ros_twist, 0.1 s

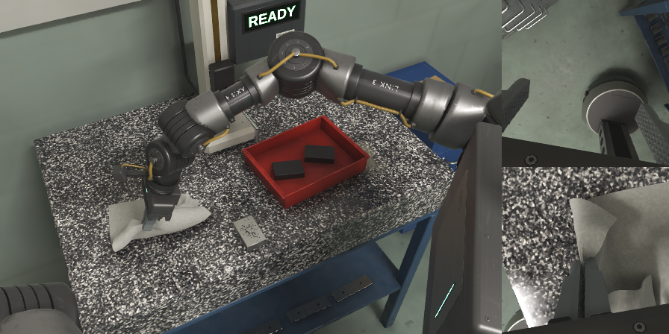R 708 -67 95, 30 21 -93, 58 -82 0, 2. L 564 386 267, 0 0 -100, 0 -100 0, 110. Camera 273 468 940, 23 -65 -72, -95 -32 -1

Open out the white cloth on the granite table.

right_twist: {linear: {x: -0.074, y: 0.107, z: -0.124}, angular: {x: -0.04, y: 0.11, z: -0.08}}
right_gripper: {position: 0.000}
left_twist: {linear: {x: 0.000, y: 0.000, z: 0.000}, angular: {x: 0.00, y: 0.00, z: 0.00}}
left_gripper: {position: 0.110}
